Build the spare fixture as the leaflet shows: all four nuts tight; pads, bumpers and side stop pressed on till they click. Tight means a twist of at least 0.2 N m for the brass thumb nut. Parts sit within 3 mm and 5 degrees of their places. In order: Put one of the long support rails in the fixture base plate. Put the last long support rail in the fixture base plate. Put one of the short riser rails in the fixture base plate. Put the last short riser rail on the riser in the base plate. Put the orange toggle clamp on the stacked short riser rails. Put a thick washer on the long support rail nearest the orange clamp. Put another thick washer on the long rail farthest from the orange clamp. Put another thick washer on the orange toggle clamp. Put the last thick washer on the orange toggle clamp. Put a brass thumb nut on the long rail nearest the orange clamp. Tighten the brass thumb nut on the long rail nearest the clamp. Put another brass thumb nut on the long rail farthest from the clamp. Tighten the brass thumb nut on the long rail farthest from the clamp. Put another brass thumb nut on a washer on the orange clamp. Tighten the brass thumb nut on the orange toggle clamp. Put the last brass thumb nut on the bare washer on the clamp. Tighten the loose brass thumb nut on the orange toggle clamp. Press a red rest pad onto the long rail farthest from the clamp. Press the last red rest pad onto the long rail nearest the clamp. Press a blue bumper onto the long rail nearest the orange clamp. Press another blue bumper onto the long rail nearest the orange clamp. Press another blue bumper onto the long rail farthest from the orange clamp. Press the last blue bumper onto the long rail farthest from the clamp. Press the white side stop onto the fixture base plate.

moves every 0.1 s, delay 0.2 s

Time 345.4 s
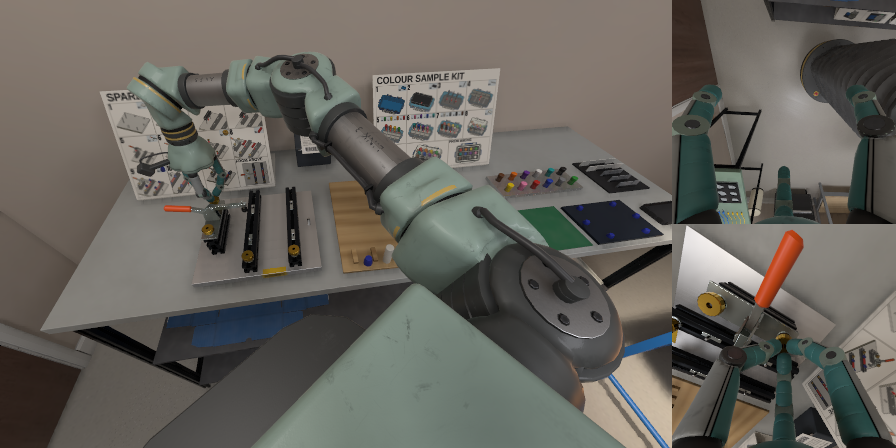C549 R425605367500600500472500596008t500488647i510506647m490506647e493538348 L393555226500600500573500568142t500582647i571459647m429459647e402492156 E457549

hold
hold
R502501500
R502504500
R502506500
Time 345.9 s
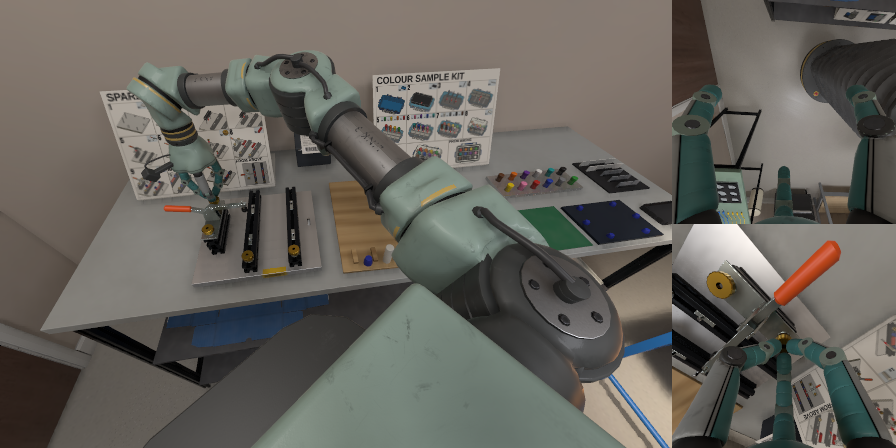C549 R425605367500600500456500590008t500488647i510506647m490506647e493538348 L393555226500600500573500568142t500582647i571459647m429459647e402492156 E457549

R502507500500504500500
R503507500499522500500
R503507500499544500500
R503507499499559500500
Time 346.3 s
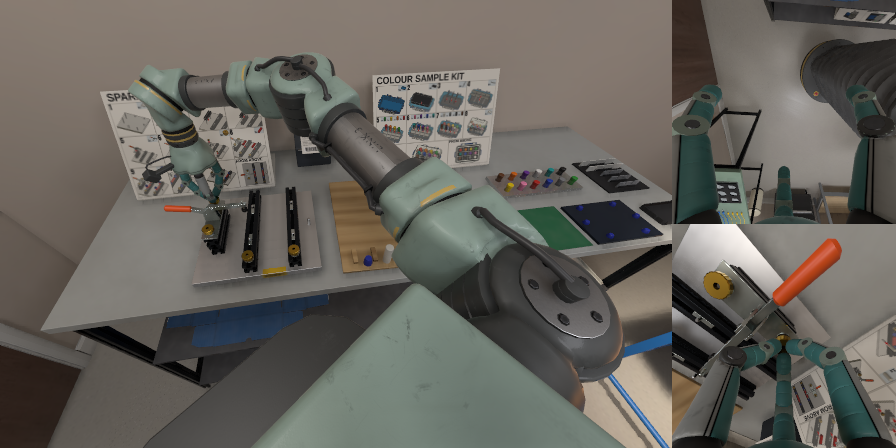C549 R424606368499600501459499591007t500488647i510505646m490506646e492539348 L393555226500600500573500568142t500582647i571459647m429459647e402492156 E457549

R502507499499564499500
R502507499499565499500t500501500m499500501
R502507499499565499500t500501499
R502507499499565500500i500502501
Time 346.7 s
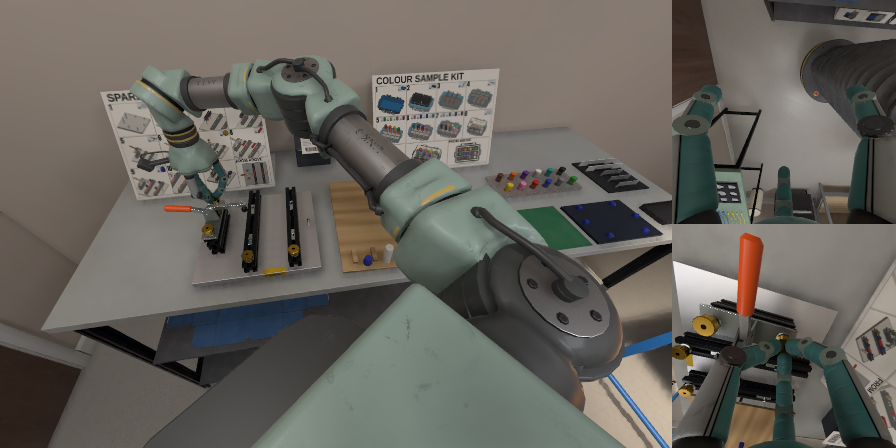C549 R424606368499600500528500596007t500488647i510505646m491506646e492540348 L393555226500600500573500568142t500582647i571459647m429459647e402492156 E457549

R502507499499565500500t500502499
R502507499499565500500
R502507499499564500500m499499502
R502507499499564500500
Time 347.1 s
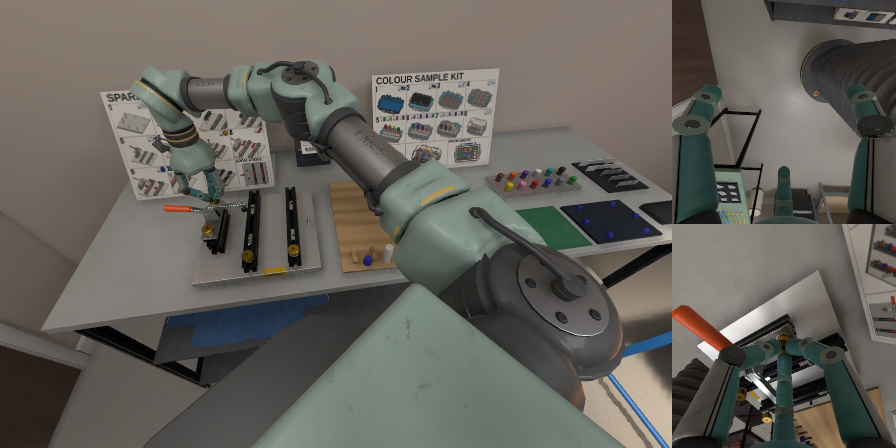C549 R424606368499600500584500555007t500488646i510505646m490506646e492541348 L393555226500600500573500568142t500582647i571459647m429459647e402492156 E457549

R502507499500565499500
R502507499500565499500m498498501e497514500
R502507499500565500500i499502501e500513501
R502507499499565500500m497498501e499514501
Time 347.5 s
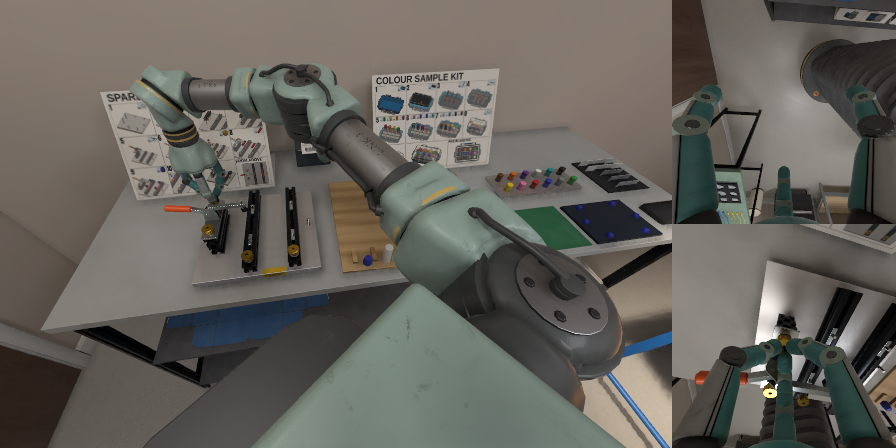C549 R424606368500600500597500477007t500489647i511505646m491506647e492542349 L393555226500600500573500568142t500582647i571459647m429459647e402492156 E457549

R502508499499565500500e497513500
R501507499499565500500m496498501
R501508499500565500500
R501507499500565500500
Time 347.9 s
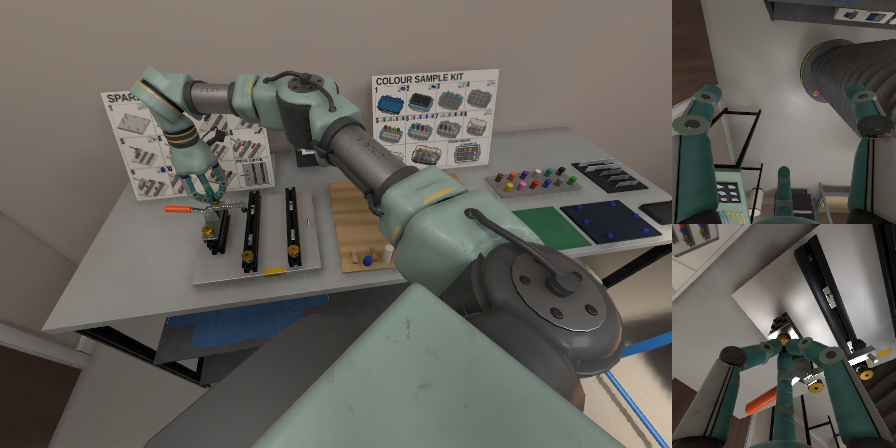C549 R424606368500600500541500409007t500488647i510505647m491506647e492546349 L393555226500600500573500568142t500582647i571459647m429459647e402493156 E457549

R501507500500565500500
R501507500499565500500
R501507500499565500500i499503501
R501508500499565500500m496500502
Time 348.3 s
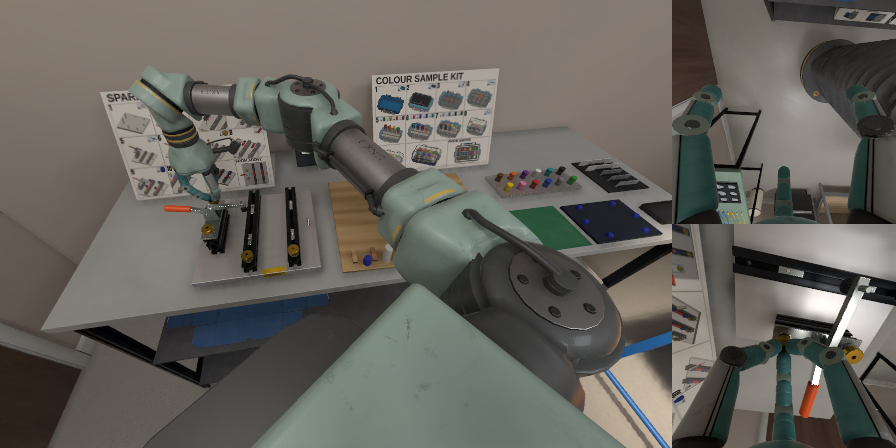C549 R424606368500600500472500404007t500488647i510505646m491505646e492547349 L393554226500600500573500568142t500582647i571459647m429459647e402492156 E457549

R501508500500564500500
R501508500500564500500
R501508500500565499500
R502508500499565500500t500502500
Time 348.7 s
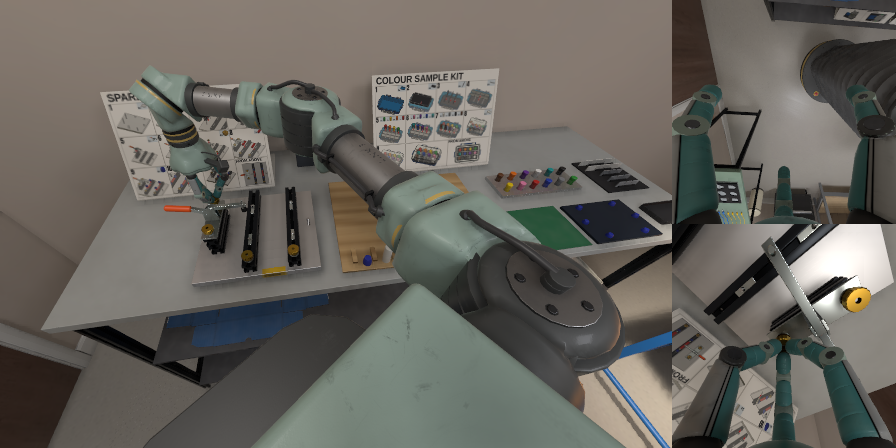C549 R424606368500600500411500454007t500488647i510505647m490505647e492549349 L393554226500600500573500568142t500582647i571459647m429459647e402492157 E457549

R502508500499561500500
R502508500499543500500m496501501
Rt500502499i500503501
hold
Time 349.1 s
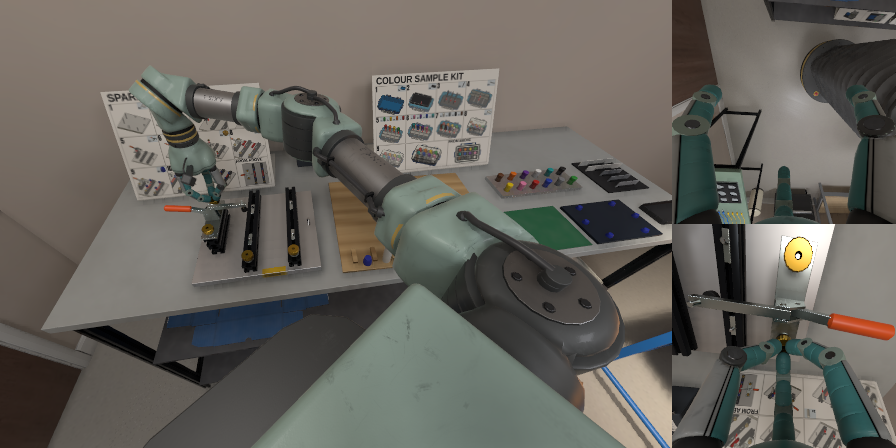C549 R424606368499600500408499539007t500489647i509506647m490505647e492552349 L393555226500600500573500568142t500582647i571459647m429459647e402492157 E457549

hold
Rm497501502
R502507501
R502503501i502502502m498502502
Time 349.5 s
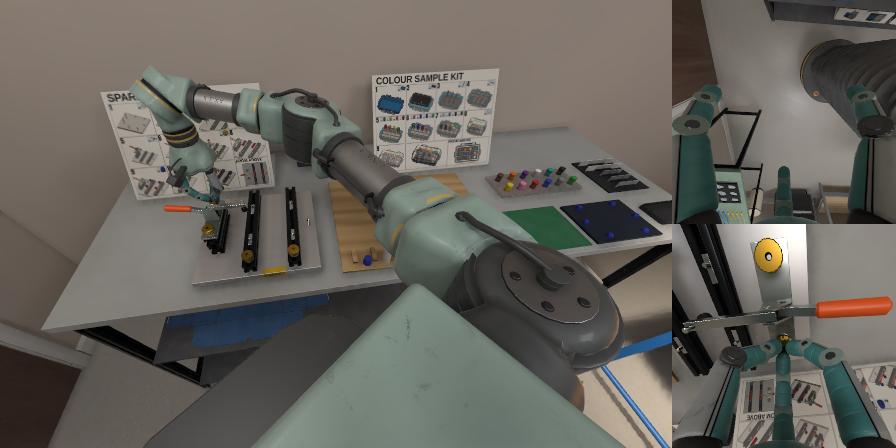C549 R424606368499600500412500548007t500489647i509506646m489505646e492552349 L393554226500600500573500568142t500582647i571459647m429459647e402492157 E457549

R502500501500497499500
R502498501500478500500i502502501
R502498500500456500500t500499500
R502497500500441500500m499502501
R502497499500436500500
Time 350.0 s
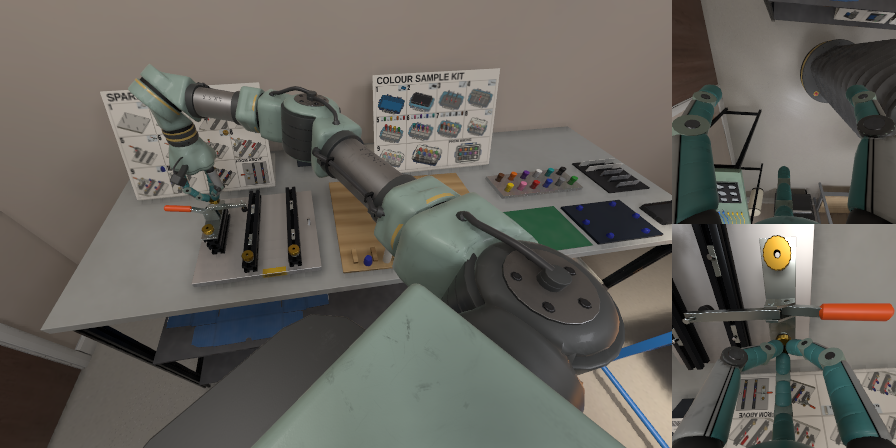C549 R425606368500600499406500534007t500490646i510507647m489505647e493551349 L393555226500600500573500568142t500582647i571459647m429459647e402492156 E457549

R502497499500435501500i500499499m500502500
R502498499500435501500i500498499m501500499
R502498500500435501500m502499499
R502498500500435500500i500499500
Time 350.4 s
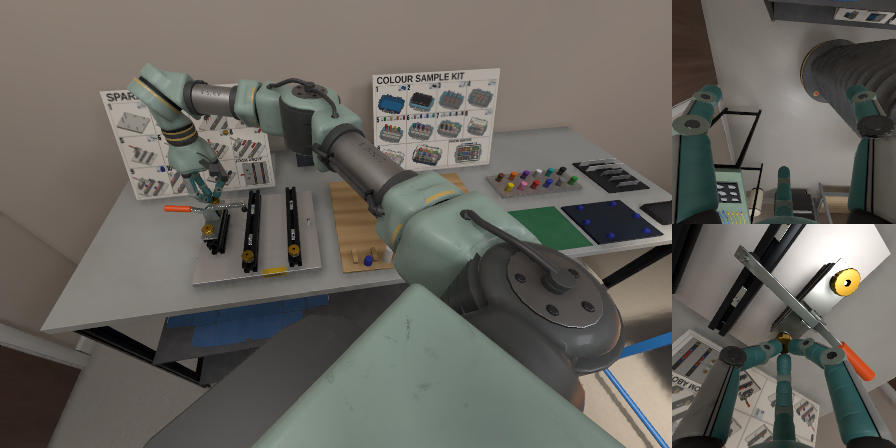C549 R425605367500600499410500456009t500489646i510507647m488507648e493548349 L393554226500600500573500568142t500582647i571459647m429459647e402492156 E457549

R502498500500436500500e497497497
R502498499500436500500
R502500499500435500500
R502498499500435501500
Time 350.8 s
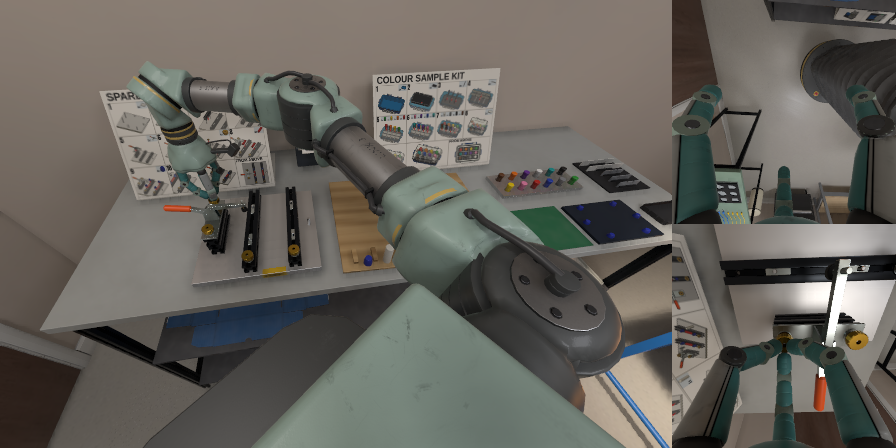C549 R425604368500600500471500404007t500489646i510506647m490506647e493545349 L393554226500600500573500568142t500582647i571459647m429459647e402492156 E457549

R502498500500435501500
R502499500500435501500
R502500500500435500500
R501499499500435500500
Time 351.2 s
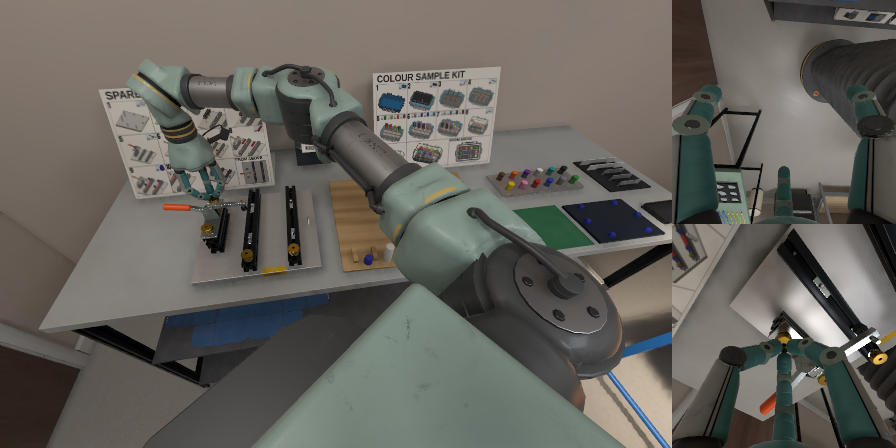C549 R425604367500600500559500419007t500489646i510506647m490506647e493542349 L393553226500600500573500568142t500582647i571459647m429459647e403492156 E457549

R501499499500436500500
R502498499500436501500
R502499499500435501500
R502499500500435501500
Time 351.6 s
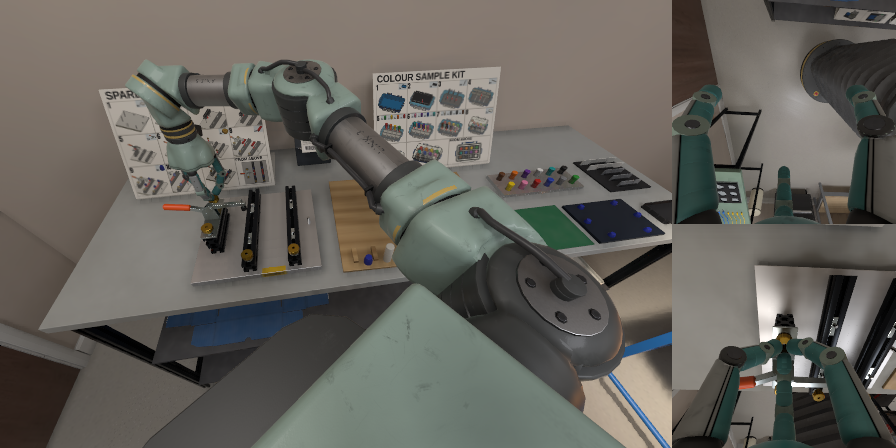C549 R425604367500600500597500478007t500489646i510506647m490506647e493540348 L393553226500600500573500568142t500582647i571459647m429459647e403492156 E457549

R502499500500435500500
R502498500500435500500
R502498499500435500500
R502499499500435500500
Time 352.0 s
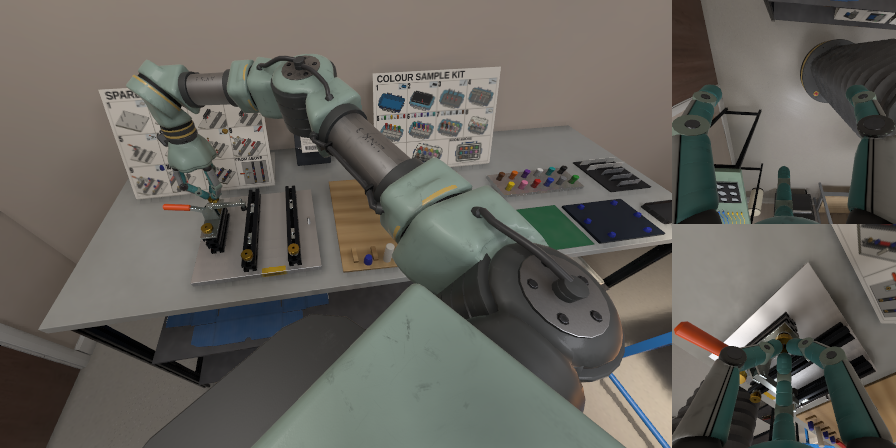C549 R425604367500600500583500556007t500489646i510506647m490506647e493539348 L393553226500600500573500568142t500582647i571459647m429459647e403492156 E457549

R502499499500435501500
R502499500500435501500
R502499500500436500500
R502499499500439500500
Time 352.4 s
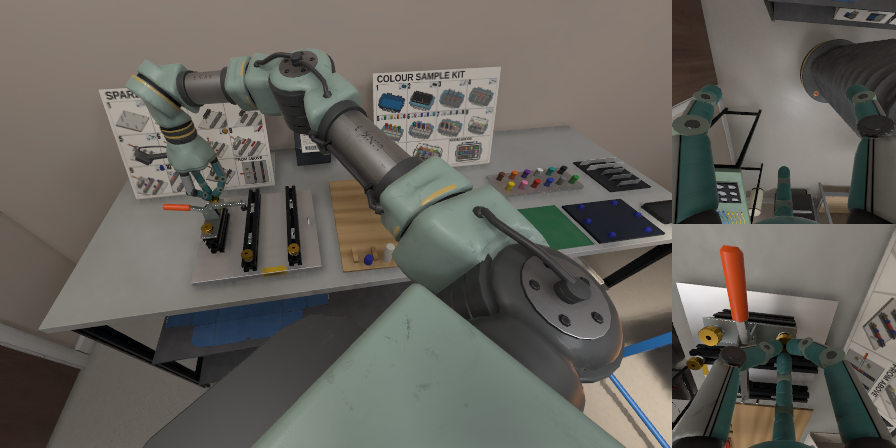C549 R425604367500600500515500599007t500489646i510506647m490506647e493537348 L393553226500600500573500568142t500582647i571459647m429459647e403492156 E457549

R501499499500458500500
hold
R502499500500495500500
hold
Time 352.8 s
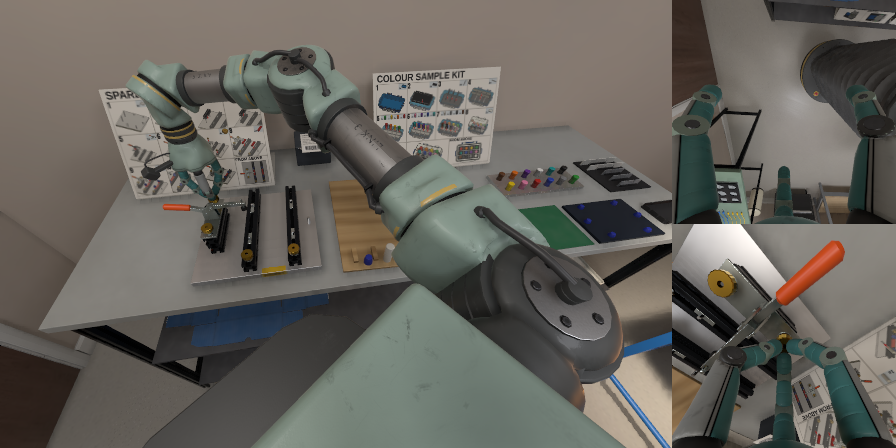C549 R425604367500600500450500587007t500489646i510506647m490506647e492536347 L393553226500600500573500568142t500582647i571459647m429459647e403492156 E457549

hold
R502501500
R502503500
R502506499
R502506499500503500500
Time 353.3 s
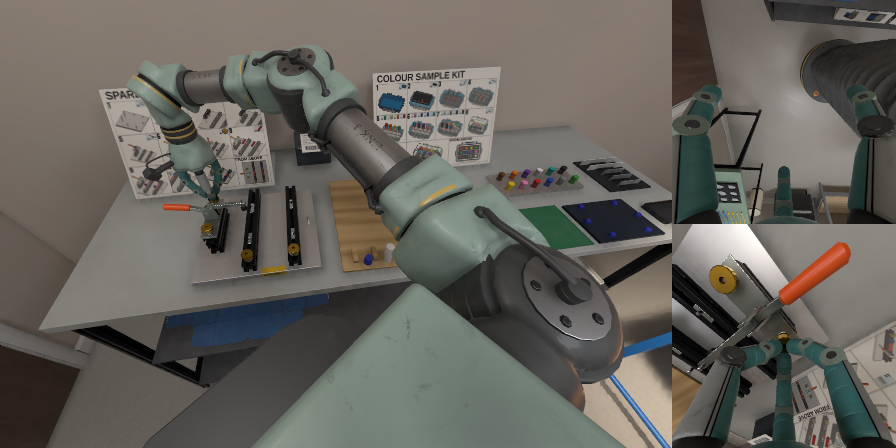C549 R425605367500600500450500587007t500489646i510506647m490506647e492537347 L393553226500600500573500568142t500582647i571459647m429459647e403492156 E457549

R502507499500522500500
R502507499499544500500
R502507499499560500500
R502507499499565500500t500499501
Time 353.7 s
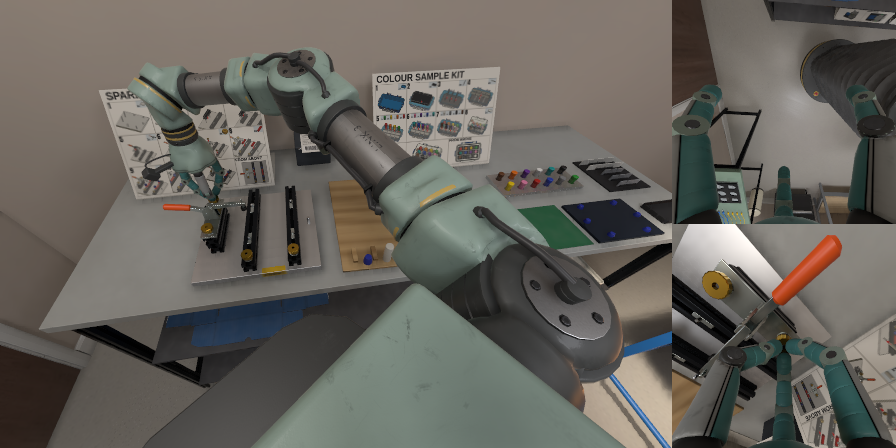C549 R424605368499600501464499593007t500489646i510505646m490506646e492537348 L393553226500600500573500568142t500582647i571459647m429459647e402492156 E457549

R502507499499565500500
R502507499499565500500i499501501
R502507499499565499500m499500501
R501507499500566499500
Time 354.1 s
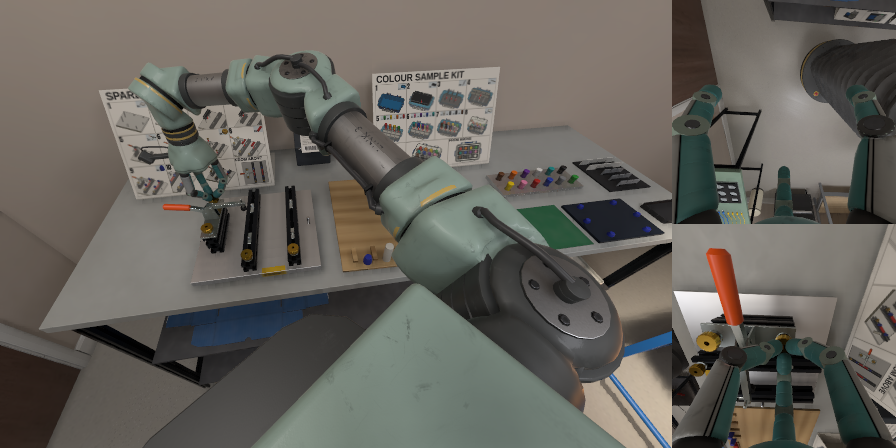C549 R424605368499600500541500591007t500489646i510505646m490506646e492538348 L393553226500600500573500568142t500582647i571459647m429459647e402492156 E457549

R501507499500566499500
R502507499500566500500
R502507499499565500500
R502507499499565500500
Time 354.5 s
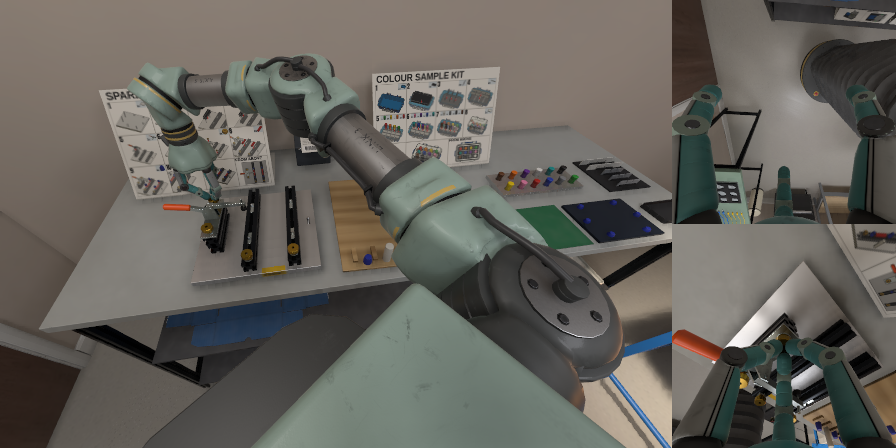C549 R424605368500600501598500522007t500489646i510505647m490506646e492539348 L393553226500600500573500568142t500582647i571459647m429459647e402492156 E457549

R501507499499566500500i500502501
R501507499500566500500t500498501
R501507499500566500500
R501507499500565500500e498514501
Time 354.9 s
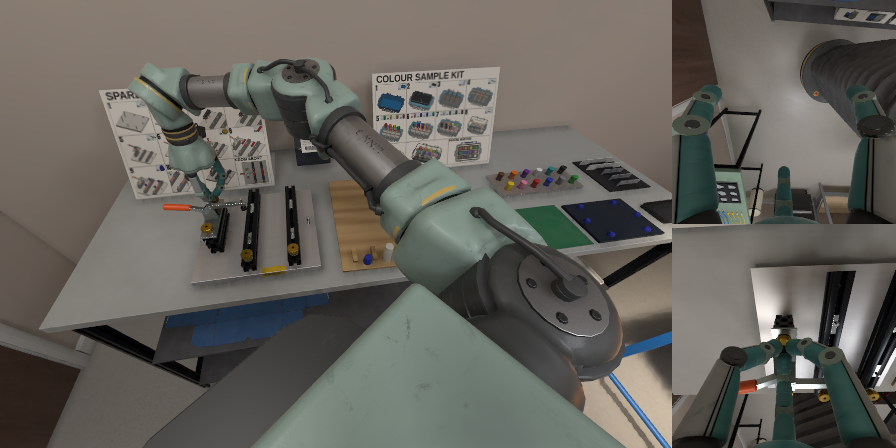C549 R424605368500600500582500443007t500489647i510505647m490506647e492540349 L393553226500600500573500568142t500582647i571459647m429459647e402492156 E457549

R501507499499565500500m500499501
R502507499499565500500
R502507500499566500500m499499501
R502507500500566499500
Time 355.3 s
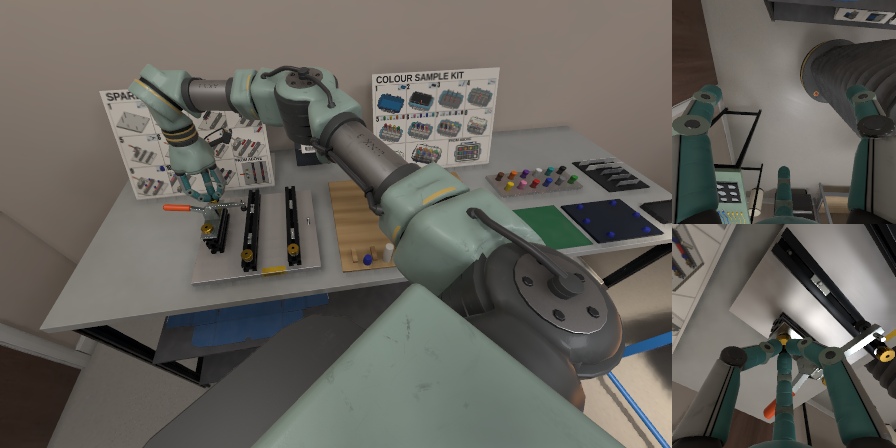C549 R424605368500600500515500401007t500488647i510505647m491506647e493543349 L393554226500600500573500568142t500582647i571459647m429459647e402492156 E457549

R502507500500566499500i500503500
R502507500500566500500m498499500
R502507500499566500500
R502507500499565500500
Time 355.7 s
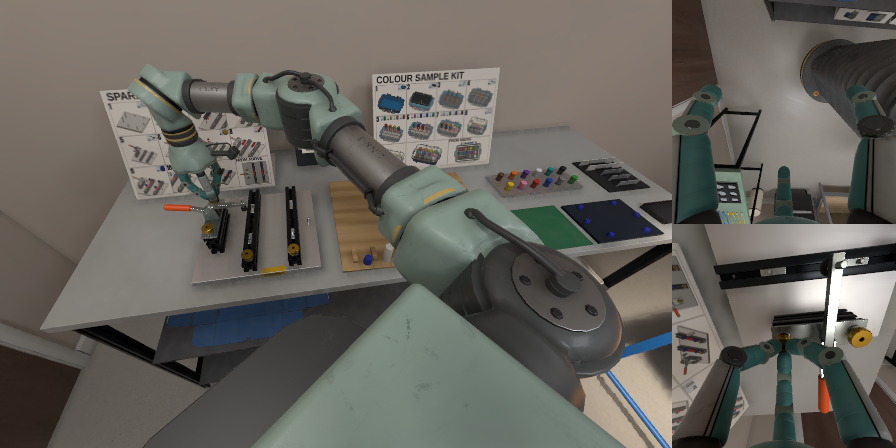C549 R424605368500600500446500416007t500488647i510506647m491506647e493545349 L393554226500600500573500568142t500582647i571459647m429459647e402492157 E457549

R502507499499565500500
R502507499500565500500
R502507499499566500500m498500501
R502507499499562500500i501501501
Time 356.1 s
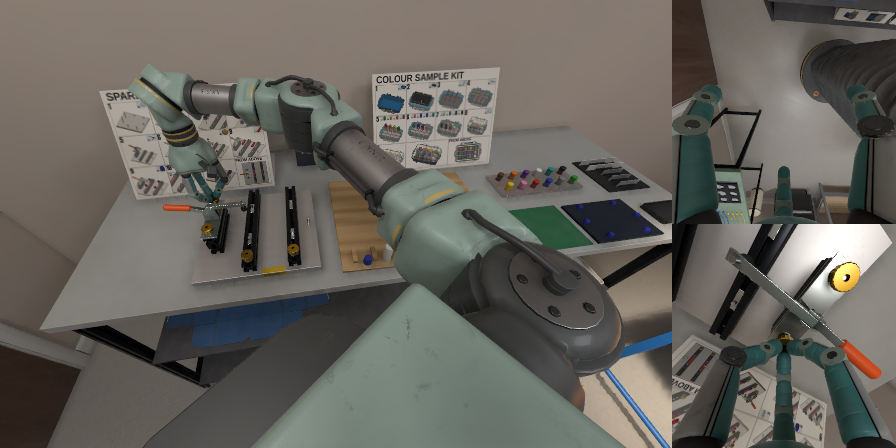C549 R424605368500600500400500492007t500489646i510507646m490505646e493547349 L393554226500600500573500568142t500582647i571459647m429459647e402492156 E457549

R502507499499543500500m498500501
R502507499500521500500i501500501
hold
hold
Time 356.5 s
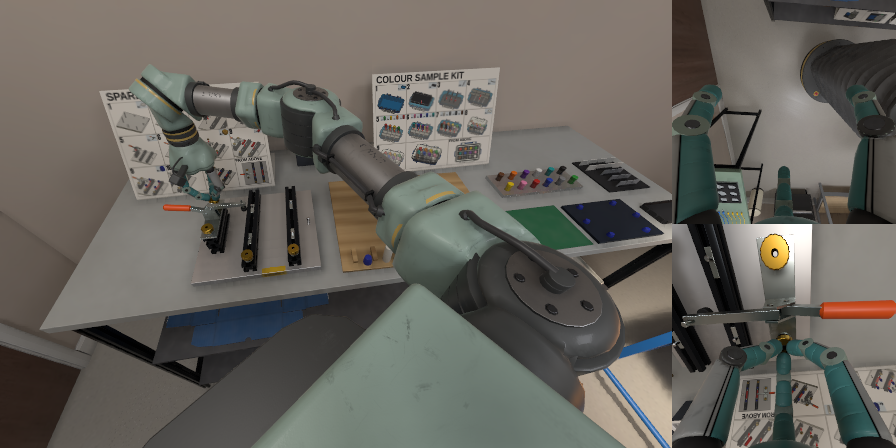C549 R425605368499600500412500547007t500489646i509507646m490505646e493549349 L393554226500600500573500568142t500582647i571459647m429459647e402492156 E457549

hold
R502503499
R502499499499497499500i502499501
R502498499500478499500m498501501
R502497499500456500500t500498501i502499501
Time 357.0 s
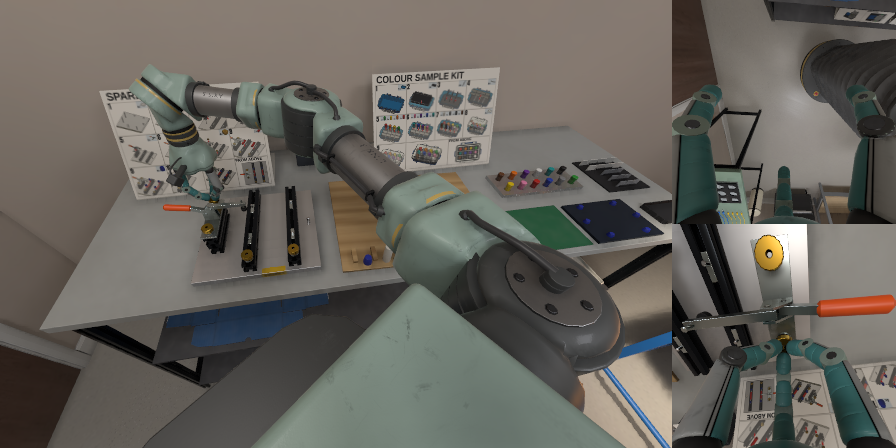C549 R425605368500600500412500547007t500489647i509507646m490505646e493549349 L393554226500600500573500568142t500582647i571459647m429459647e402492156 E457549

R502496499500440501500t500501500
R502496499500436501500
R502497500500435500500i499500500m501500500
R502498500500435500500i499500499
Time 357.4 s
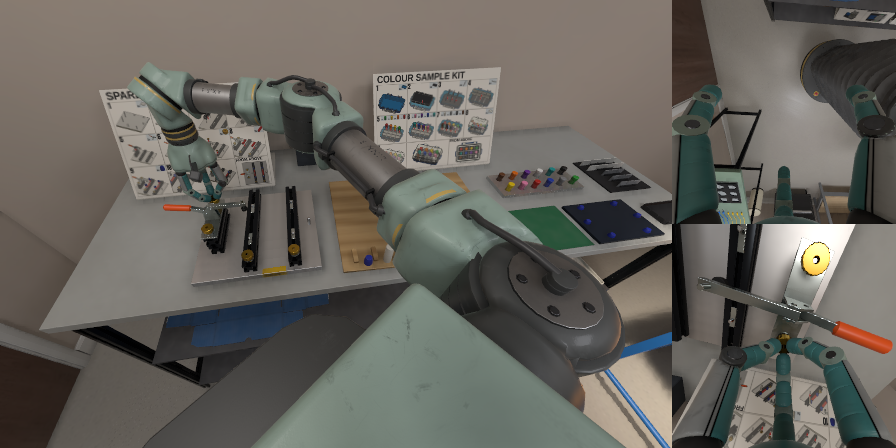C549 R425605367500600500401500485009t500488647i511506647m488506647e494546349 L393554226500600500573500568142t500582647i571459647m429459647e403492156 E457549

R501498500500434500500
R502499500500434500500
R502499499500435500500
R502499499500435501500
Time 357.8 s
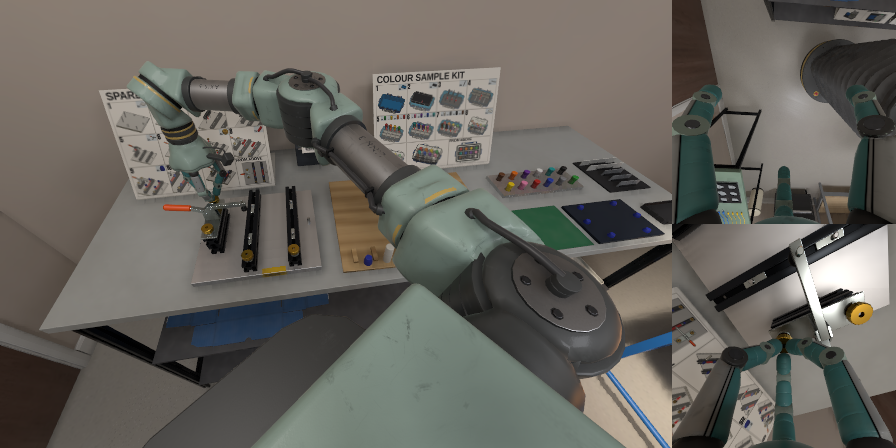C549 R425604368500600500444500417007t500489647i510506646m489506647e493544349 L393554226500600500573500568142t500582647i571459647m429459647e403492156 E457549

R502499499500435501500
R502499500500435500500
R502498500500435500500
R501498499500434500500
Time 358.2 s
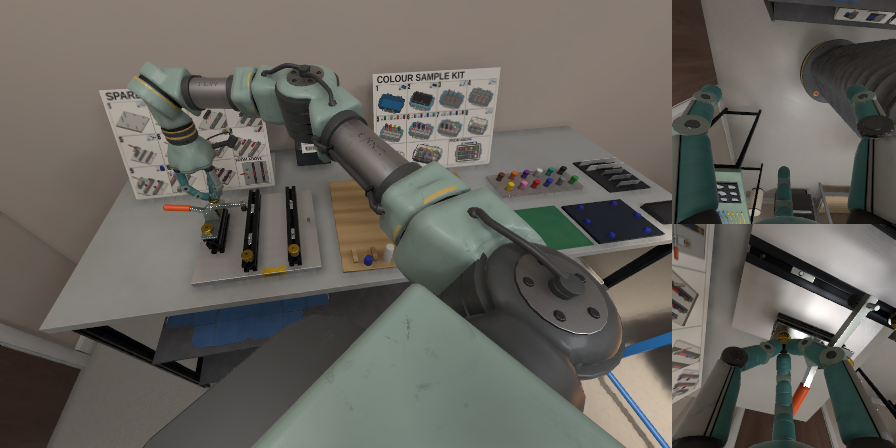C549 R425605367500600500513500401007t500489647i510506646m489506647e493542349 L393554226500600500573500568142t500582647i571459647m429459647e403492156 E457549

R501499499500434501500
R502499499500435501500
R502499500500435500500
R502498500500435500500
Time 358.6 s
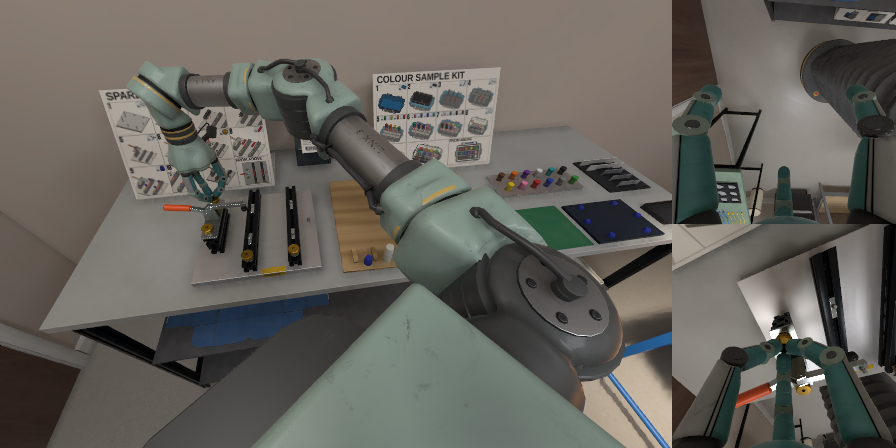C549 R425605367500600500582500443007t500489647i510506646m489506647e493540348 L393554226500600500573500568142t500582647i571459647m429459647e403492156 E457549

R501499500500434500500
R502499499500435501500
R502499499500435501500
R502499500500435501500
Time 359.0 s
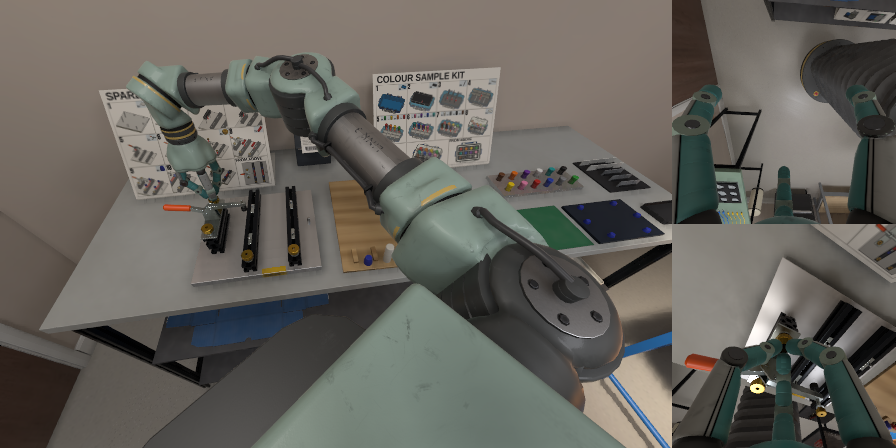C549 R425604367500600500595500531007t500489647i510506646m489506647e492538348 L393554226500600500573500568142t500582647i571459647m429459647e403492156 E457549

R502499500500434500500
R502498500500434500500
R502498499500435500500
R502498500500435500500
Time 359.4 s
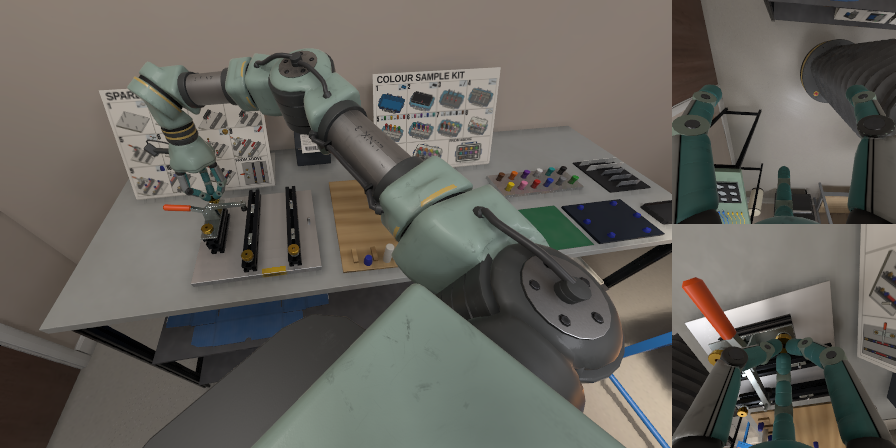C549 R425605367500600500550500586007t500489647i510506646m489506647e492537347 L393554226500600500573500568142t500582647i571459647m429459647e403492156 E457549

R502499499500435500500
R502499500500438500500
R502499500500457500500
hold
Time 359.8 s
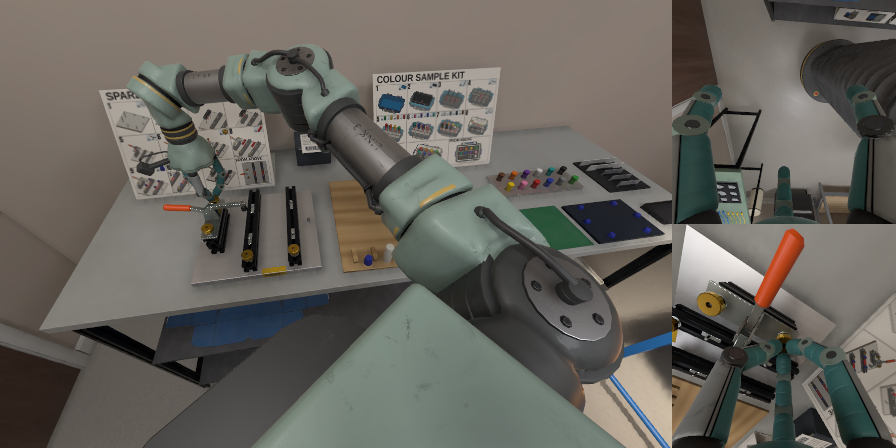C549 R425604367500600500462500592007t500489647i510506646m489506647e492536347 L393554226500600500573500568142t500582647i571459647m429459647e403492156 E457549

hold
R502499499
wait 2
R502501499
R502504499
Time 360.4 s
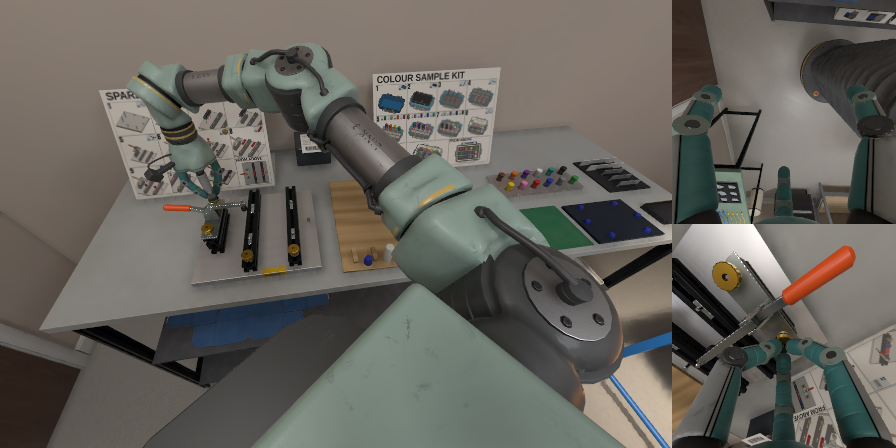C549 R425604367500600500446500584007t500489647i510506646m489506647e492536347 L393554226500600500573500568142t500582647i571459647m429459647e403492156 E457549

R502507499
R502507499500504501500
R502507499500523500500m500501500e499511500
R502507499499544500500t500500499
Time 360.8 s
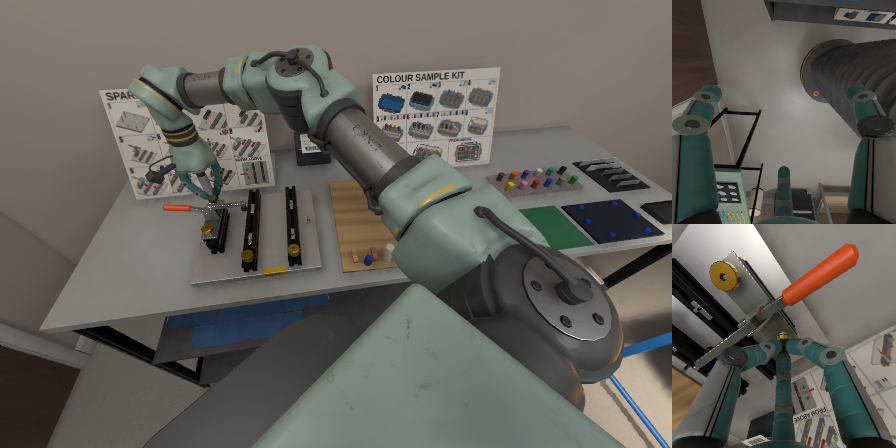C549 R425605368500600500446500584007t500489647i510505646m490505646e492536347 L393554226500600500573500568142t500582647i571459647m429459647e403492156 E457549

R502507499499559500500
R502507499499565500500i500501501
R502507499499566500500i500502501
R502507499499566499500
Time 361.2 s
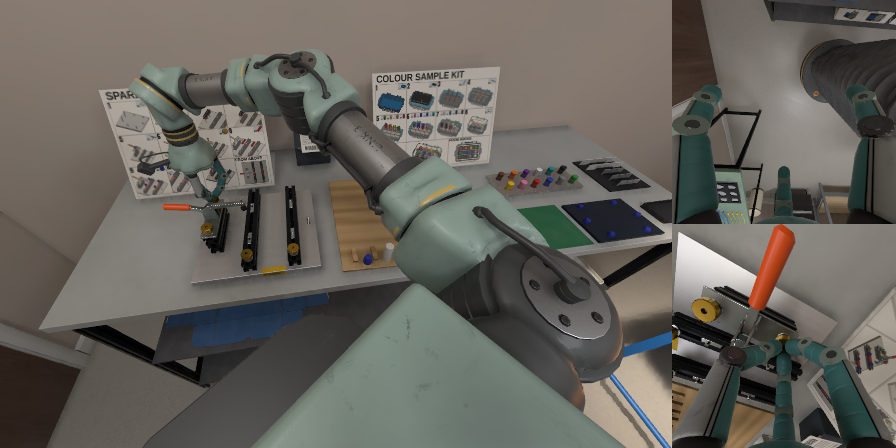C549 R424605368499600501508500600007t500488646i510504646m490506646e492538348 L393553226500600500573500568142t500582647i571459647m429459647e402492156 E457549

R502507499499566499500t500504498i496499498m504498498
R502507499499566499500t500507497i492496496m508496496
R502507499500566500500t500508496i491496495m509495495
R502506500500566500500t500508496i492496495m508495495
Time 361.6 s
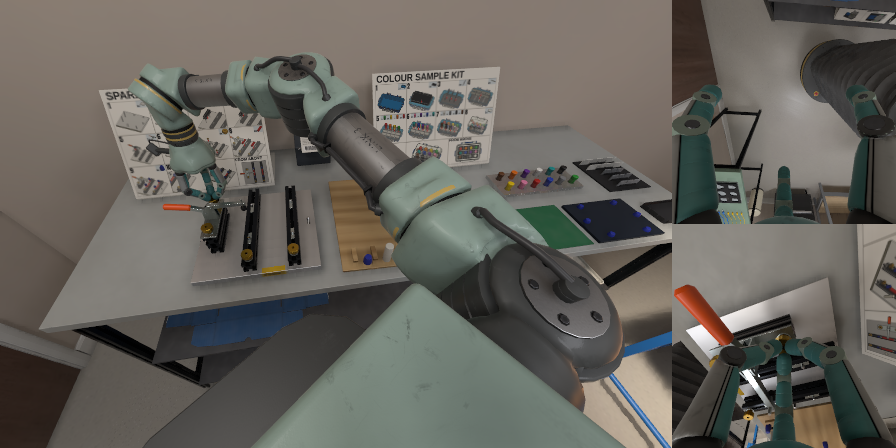C549 R424605368500600500572500569005t500489646i509504645m491506645e492538348 L393553226500600500573500568142t500582647i571459647m429459647e402492156 E457549

R504505500500566500500i493497496m506496496
R504505500500566499500m506496497
R504504500499567499500i492496496m507496496
R504504499499567499500t500507497
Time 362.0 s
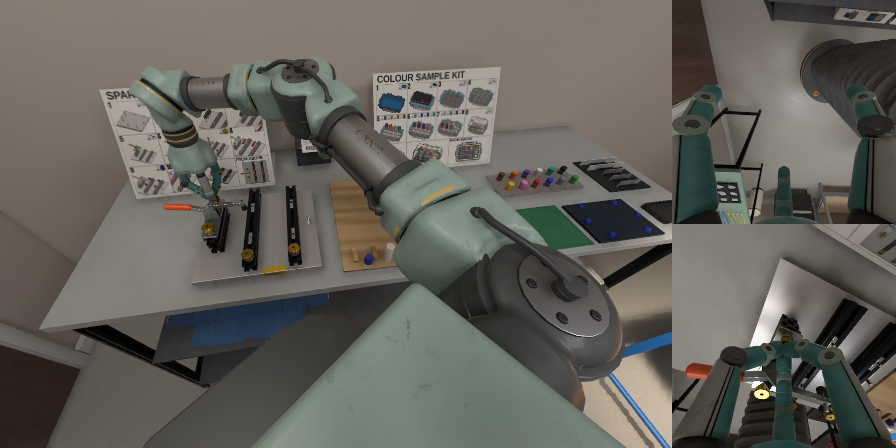C549 R424606368499600500600501494000t500491645i506503643m494503643e493540348 L393553226500600500573500568142t500582647i571459647m429459647e403492156 E457549

R505504498499566499500
R504505498499566499500i493497496e498513500
R504505498499566499500t500507497m506497497
R504505497499566499500t500506497i494498497m505498497
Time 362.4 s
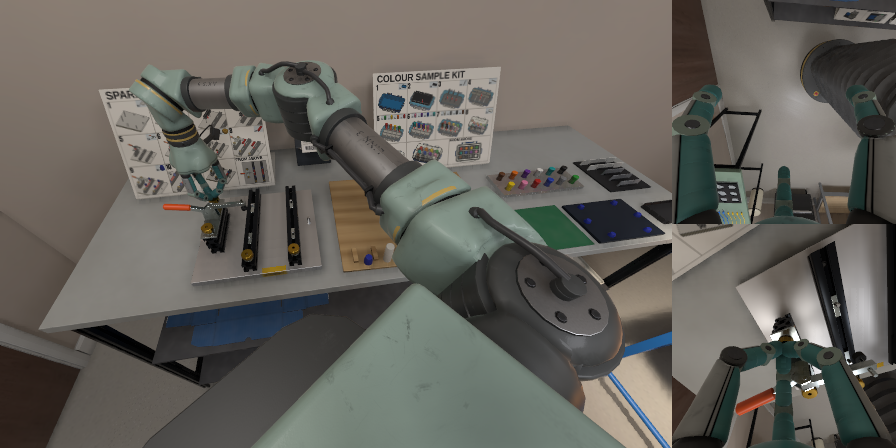C549 R424606368499600500555501416000t500491645i506502644m494503643e493542349 L393553226500600500573500568142t500582647i571459647m429459647e403492156 E457549

R503505497499566499500i495498498m505498498
R503505497499566499500t500505498i495499498
R502505497499566499500i496499498m504498498
R502505497499566500500
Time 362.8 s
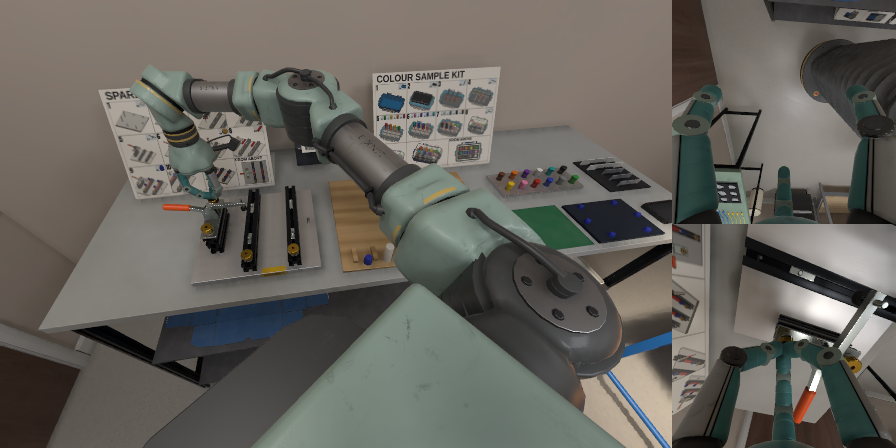C549 R424606368500600501475500403000t500491645i506502644m494503644e493544349 L393553226500600500573500568142t500582647i571459647m429459647e403492156 E457549

R502505497499566500500t500504498m503499498
R501505497499566500500i497499499m503499499
R501505497499566500500i497500499
R500505498499566500500i496499498m504499498
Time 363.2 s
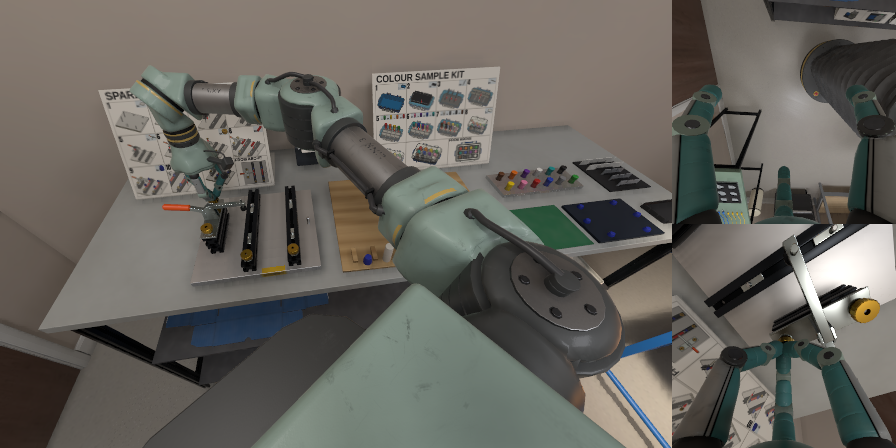C549 R425606368500600501417500444000t500491645i506502644m494503644e493545349 L393553226500600500573500568142t500582647i571459647m429459647e402492156 E457549

R500505498499566500500
R500505498499562500500
R500505499500543500500t500505498i495499498m505498498
R500505499500522500500t500506497i494498497m505498497
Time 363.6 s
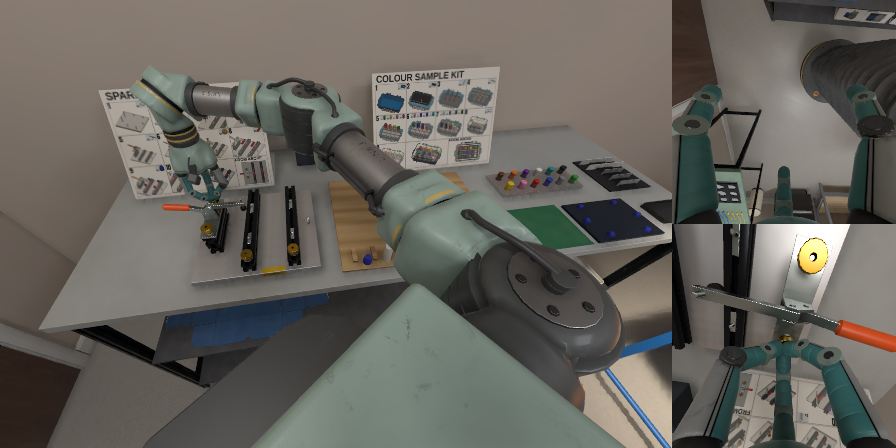C549 R425606368500600500403500523000t500491645i506502644m494503643e493548349 L393553226500600500573500568142t500582647i571459647m429459647e402492156 E457549

Rm506497497
hold
hold
R500501500t500507497i493497496
